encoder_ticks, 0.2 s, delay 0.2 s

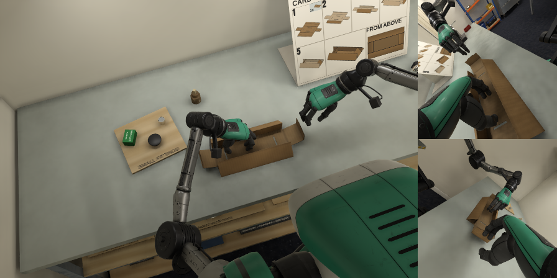R joints 103 70 -102 101 133 -58 -67, 474 -212 73, 1 17 -99, 14 98 17, 27, tips 15 26 124, 24 68 125, 6 67 125, -10 40 66, -21 39 60. L joints 60 23 -44 83 81 -89 -55, 510 34 24, -1 0 -100, 15 99 0, 45, tips 15 -14 125, 24 -74 125, 6 -74 125, -10 -41 66, -22 -39 59. Torso joints 229. Base. Camera -3 251 1082, 48 -12 -87, -39 -91 -10
3216,2849,891,3194,3563,1388,1282,27,15,26,124,24,68,125,6,67,125,-10,40,66,-21,39,60,2730,2309,1542,2995,2971,1039,1424,45,15,-14,125,24,-74,125,6,-74,125,-10,-41,66,-22,-39,59,229,0,0,2048

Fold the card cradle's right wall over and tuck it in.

3167,2856,897,3175,3602,1414,1215,20,15,28,124,24,65,125,6,65,125,-10,41,66,-20,39,60,2712,2306,1534,2974,2959,1061,1396,44,15,-18,125,24,-76,126,6,-76,125,-10,-41,67,-21,-39,59,229,0,0,2048
